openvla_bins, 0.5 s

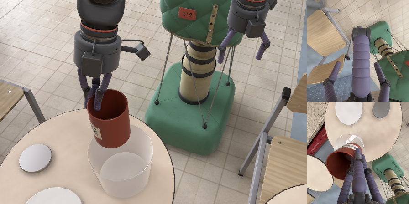R -123 1 588, -18 80 57, -85 -42 32, 8. L 214 -128 746, -1 63 78, -93 -30 23, 102. Camera 1436, 1 -63 -78

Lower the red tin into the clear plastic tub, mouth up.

141 144 124 128 128 128 0 128 128 128 128 128 128 255
